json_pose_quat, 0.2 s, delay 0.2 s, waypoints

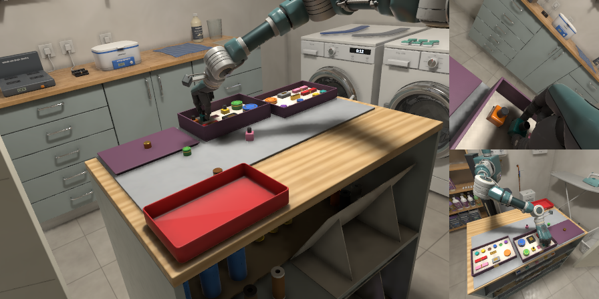R 564 -579 46, 0 -11 -99, 53 -84 9, 10, tips 15 30 124, 15 64 125, 7 45 62, -10 43 56, -22 42 51. Base. Camera 514 498 449, 0 -89 -45, -99 6 -10
{"arm": {"position": [0.564, -0.579, 0.046], "rotation": [0.054, 0.959, 0.277, -0.017], "gripper": 0.010, "thumb": [0.015, 0.030, 0.124], "index": [0.015, 0.064, 0.125], "middle": [0.007, 0.045, 0.062], "ring": [-0.010, 0.043, 0.056], "little": [-0.022, 0.042, 0.051]}, "base": [0.000, 0.000, 0.000]}

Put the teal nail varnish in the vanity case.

{"arm": {"position": [0.563, -0.583, 0.042], "rotation": [0.018, 0.960, 0.281, 0.003], "gripper": 0.000, "thumb": [0.016, 0.039, 0.121], "index": [0.017, 0.053, 0.122], "middle": [0.007, 0.044, 0.063], "little": [-0.021, 0.041, 0.052]}}
